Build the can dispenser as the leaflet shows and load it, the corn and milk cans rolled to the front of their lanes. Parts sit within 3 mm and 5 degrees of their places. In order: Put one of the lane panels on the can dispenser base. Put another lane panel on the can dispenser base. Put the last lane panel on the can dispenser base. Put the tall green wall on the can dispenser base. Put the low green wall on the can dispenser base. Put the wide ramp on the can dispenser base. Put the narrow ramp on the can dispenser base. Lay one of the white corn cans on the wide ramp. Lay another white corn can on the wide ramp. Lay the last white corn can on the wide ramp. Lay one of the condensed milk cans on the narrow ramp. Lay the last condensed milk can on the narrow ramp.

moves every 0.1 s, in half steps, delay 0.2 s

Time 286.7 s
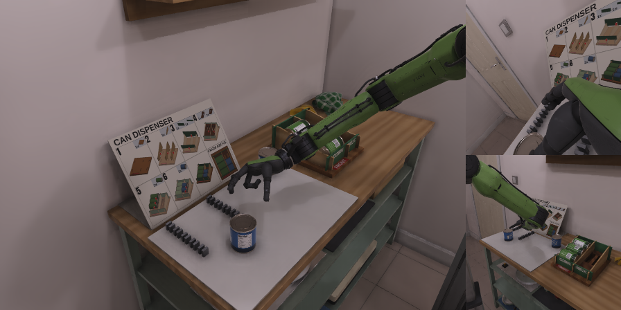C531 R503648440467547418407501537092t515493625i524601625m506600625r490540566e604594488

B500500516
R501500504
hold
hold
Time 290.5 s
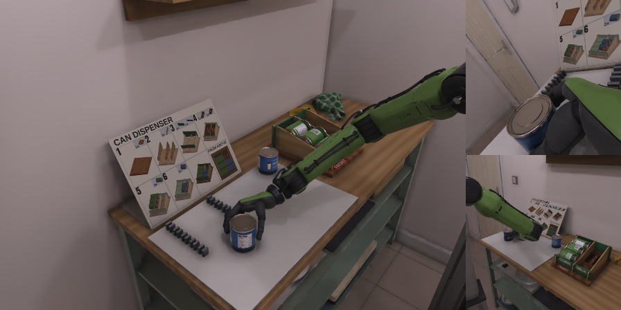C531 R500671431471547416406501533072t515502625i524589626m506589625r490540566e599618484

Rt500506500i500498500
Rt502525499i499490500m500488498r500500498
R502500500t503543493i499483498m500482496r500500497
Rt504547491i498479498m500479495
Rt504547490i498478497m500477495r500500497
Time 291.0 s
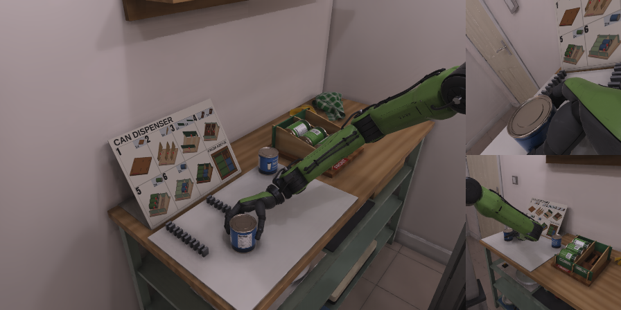C531 R500671431471547416406501533068t515504625i524586626m506587625r490540564e599618484

R500500500i498477498r500500497
hold
Ri499477497r500500497
R500500498
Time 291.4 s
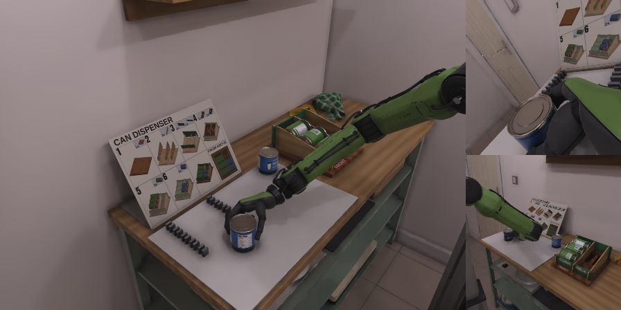C531 R500671431471547416406501533067t515505625i524586626m506587625r490540561e599618484

Ri498477497m499476494r500501497
hold
hold
Rr500497501
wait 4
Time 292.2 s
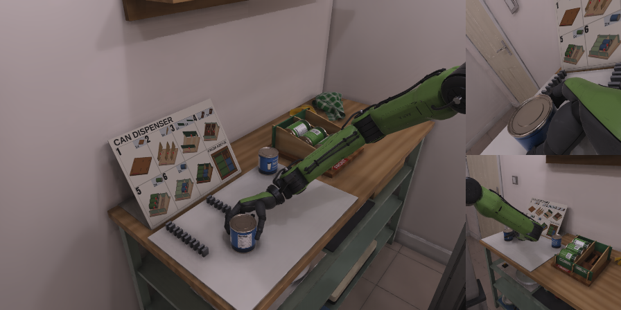C531 R500671431471547416406501533067t515505625i524586625m506587625r490538559e599618484

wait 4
R500496500
R500486500e500486500
R502470500e502470500
R502454498e500456500
R504442499e497446507
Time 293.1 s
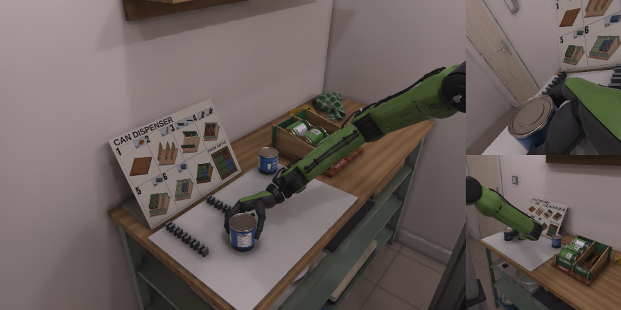C531 R500670431471547416406501533067t514505625i523586625m505587625r490538559e599617484

R502442500e496444509
R502446502e497448505
R502450500e498452502
R502450500e498454502
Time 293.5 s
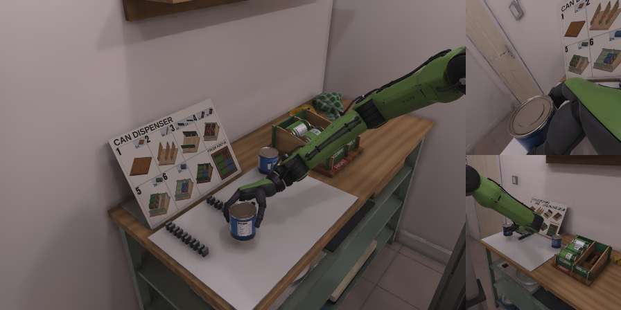C531 R500658431472547416406501533067t514505625i523586625m505587625r490538559e599606485

R502452500e500456500
R502452500e498454502
R502452500e500454500
R502456500e502458498
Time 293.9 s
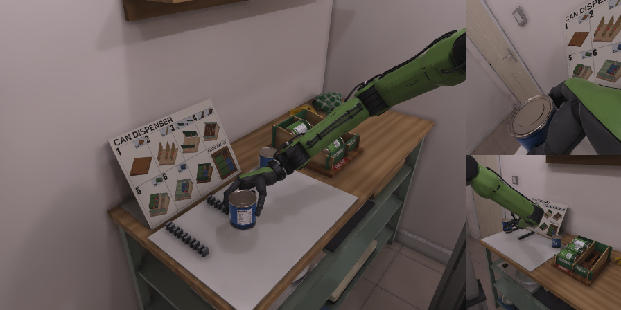C531 R500648431472547416405501533067t514505625i523586625m505587625r490538559e599596485

R502468500e503468493
R502484500e503486493
hold
hold
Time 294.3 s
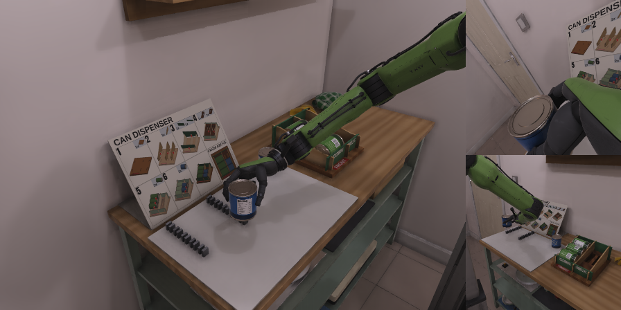C531 R501641431471547416406501533067t514505625i523586625m505587625r490538559e599587485

hold
hold
R497496505511500502500
R494500509525500504500
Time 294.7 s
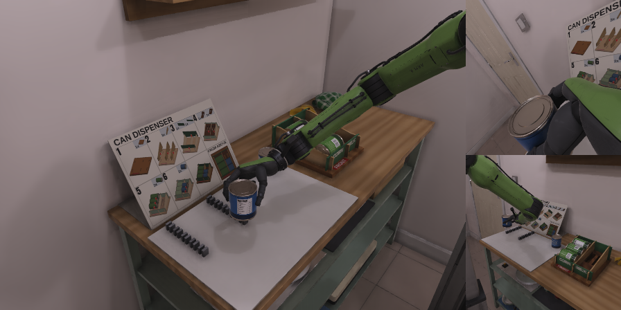C531 R500641431471547416406501533067t514505625i523586625m505587625r490538559e599587484

R490504514536500506500
R489504518544500506500
R489504520548500508500
R489504520548500506500
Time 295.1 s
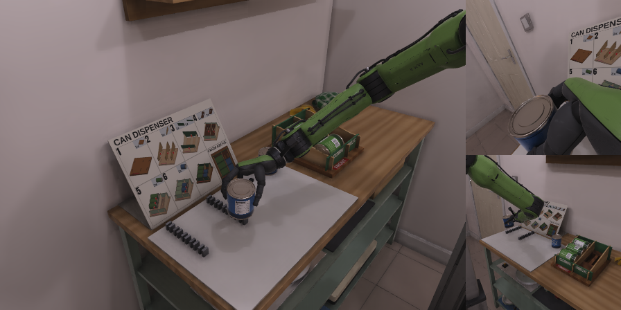C531 R499642433469561427406491533067t514505625i523586625m505587625r490538559e599585485

R489500520548500506500
R489496520547498504500
R492494522547498504500
R492494522547498502500
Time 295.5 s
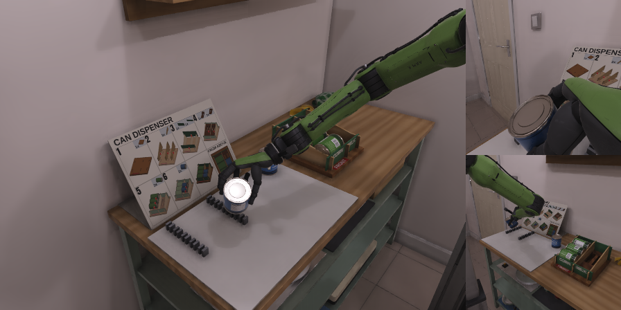C531 R496644439466584457406475525067t514505625i523586625m505587625r490538559e596583486

R494490521547498500500
R496488523548498497500
R494484525548498495500
R495484527548498493500
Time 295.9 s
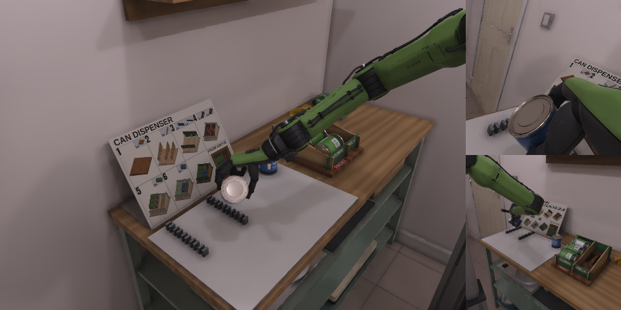C531 R494643445467594488406469513067t515505625i523586625m506587625r490538559e594584485

R497482527547496492500
R498478525547496490500
R501474526545496488500
R503472528542496486500
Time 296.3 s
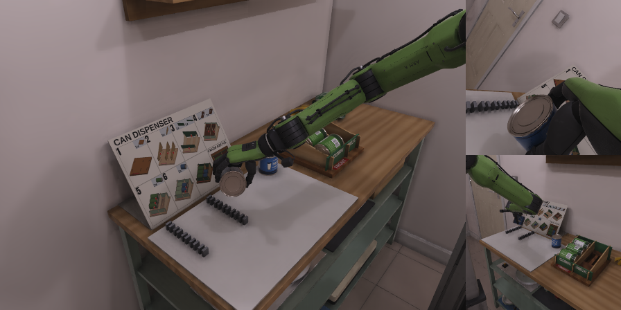C531 R493640451472594517404471502067t516505625i523586625m506587625r490538559e592584483

R503474526536498487500
R504478520527498491500
R502486510513498496500
hold
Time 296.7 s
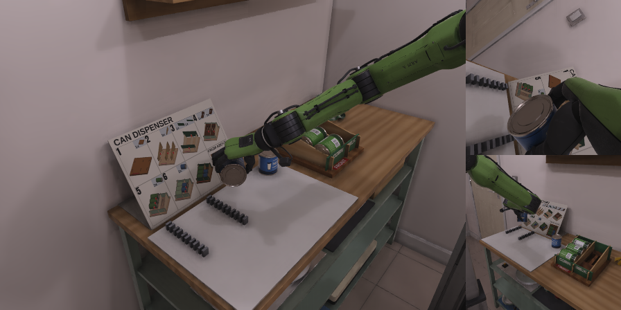C531 R494635457479588543402480493067t516505625i523586625m506587625r490538559e589585481

hold
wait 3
B500500495
B500500485
B500500472
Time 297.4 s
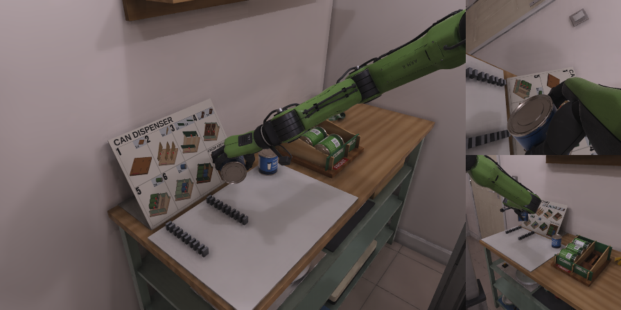C531 R494634459480587546402482492067t517505625i523586625m506587625r490538559e589584482

R504498501 B500500461
B500500452
B500500443
R502496500 B500500436
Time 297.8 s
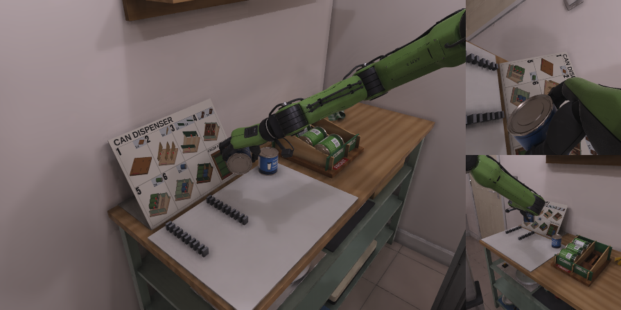C531 R500634474484587547402482501067t517505625i523586625m506587625r490538559e595584487

B500500429
B500500425
R504496499500502500500 B500500422
B500500420
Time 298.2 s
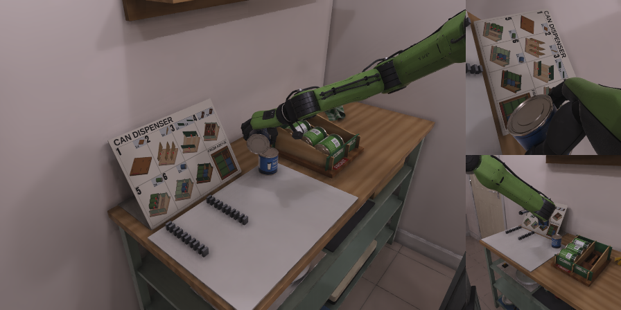C531 R518634504494587550404482520067t517505625i523586625m506587625r490538559e613584497

B500500420
B500500422
B500500426
B500500430
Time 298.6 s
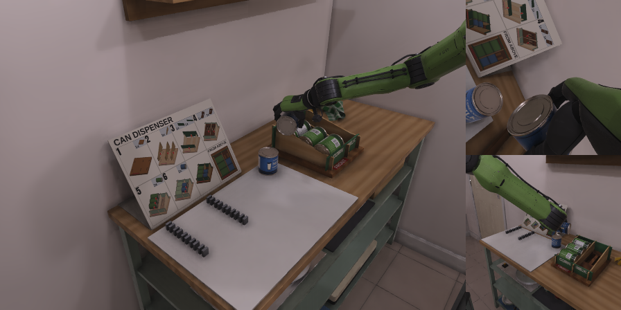C531 R552634538507587549413482545067t517505625i523586625m506587625r490538559e645584507

B500500437
B500500445
R497496496 B500500454
B500500464
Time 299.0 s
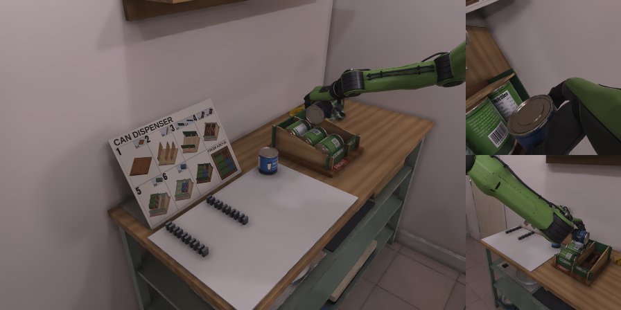C531 R578634554516587547422482560067t517505625i523586625m506587625r490538559e662584508

B500500475
R497498496 B500500486
R495498497
R495496497
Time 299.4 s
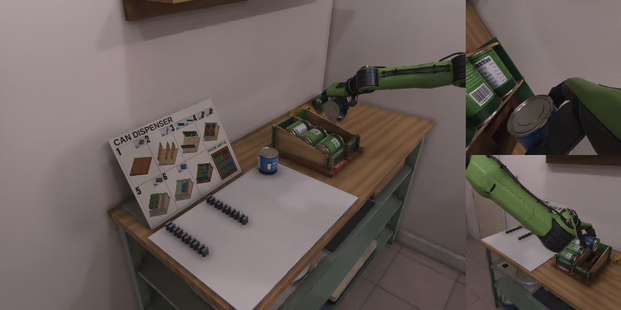C531 R594634562520587545428482567067t517505625i523586625m506587625r490538559e675584507

hold
hold
R502496498500498500500
hold
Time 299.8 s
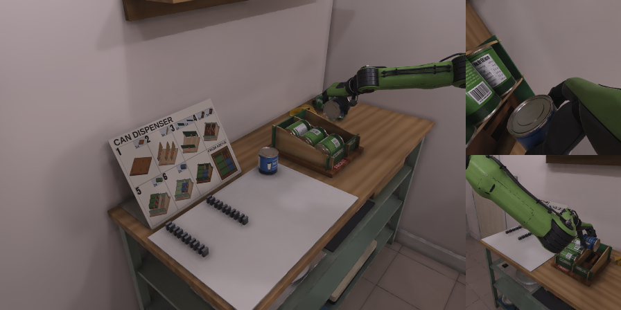C531 R594634562521587545428482567067t517505625i523586625m506587625r490538559e675584507

R500498498
hold
hold
hold
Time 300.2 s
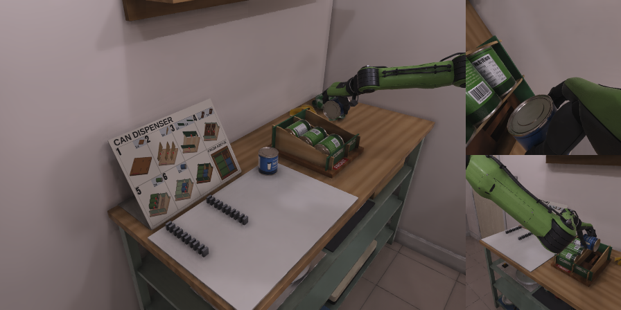C531 R594634562520587546428482567067t517505625i523586625m506587625r490538559e675584507

R510484498504502497500
R516474501505502495500
R512480500
R504490497502500498500
hold
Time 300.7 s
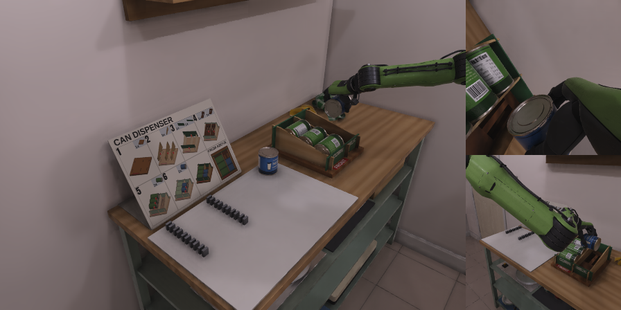C531 R596631562522585548428481567067t517505625i523586625m506587625r490538559e677581509

hold
R500500498
R502506498e500506500
R502516498e500518500
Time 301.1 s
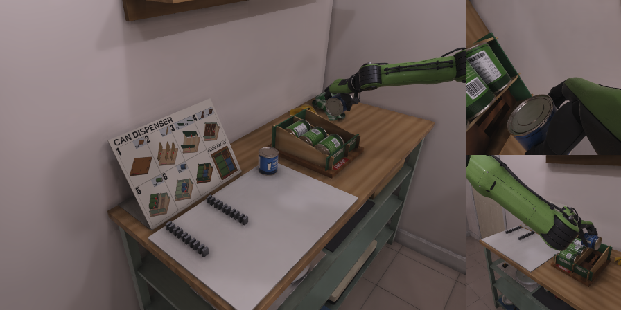C531 R596631562523585548428482567067t517505625i523586625m506587625r490538559e676581509

R500530498e500532500
R498544498e500544498
R497552496e499550496
R499548496e500548498
